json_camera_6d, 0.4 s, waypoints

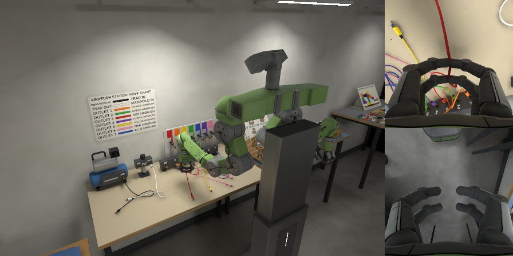R 836 213 1469, 2 92 39, -41 -34 84, 25, tips 18 -21 131, 18 21 130, -18 21 131, -18 -21 131. L -39 293 1539, 5 89 46, -100 3 5, 0, tips 18 6 129, 18 -5 130, -18 -6 131, -18 5 130. Base. Camera 982, -3 -92 -39
{"right": {"position": [0.836, 0.213, 1.469], "rotation": [-0.912, 0.179, -0.370, -0.410, -0.344, 0.845], "gripper": 0.025, "thumb": [0.018, -0.021, 0.131], "index": [0.018, 0.021, 0.130], "middle": [-0.018, 0.021, 0.131], "ring": [-0.018, -0.021, 0.131]}, "left": {"position": [-0.039, 0.293, 1.539], "rotation": [-0.033, 0.462, -0.886, -0.998, 0.028, 0.052], "gripper": 0.000, "thumb": [0.018, 0.006, 0.129], "index": [0.018, -0.005, 0.130], "middle": [-0.018, -0.006, 0.131], "ring": [-0.018, 0.005, 0.130]}, "base": [0.000, 0.000, 0.000]}

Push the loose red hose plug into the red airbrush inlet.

{"right": {"position": [0.835, 0.213, 1.469], "rotation": [-0.912, 0.180, -0.369, -0.410, -0.343, 0.845], "gripper": 0.025, "thumb": [0.018, -0.021, 0.131], "index": [0.018, 0.021, 0.130], "middle": [-0.018, 0.021, 0.131], "ring": [-0.018, -0.021, 0.130]}, "left": {"position": [-0.115, 0.343, 1.590], "rotation": [-0.245, 0.416, -0.876, -0.968, -0.063, 0.241], "gripper": 0.000, "thumb": [0.018, -0.010, 0.117], "index": [0.018, 0.020, 0.109], "middle": [-0.018, 0.020, 0.109], "ring": [-0.018, -0.021, 0.109]}, "base": [0.000, 0.000, 0.000]}
